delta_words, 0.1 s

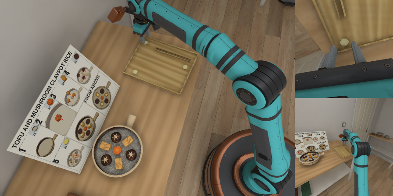R -80 850 701, 0 100 -1, -49 -1 -87, 38. Camera 898, -7 91 40, 100 8 0

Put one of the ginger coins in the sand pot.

R left 1 down 18 near 1 tipaway 1 close 4
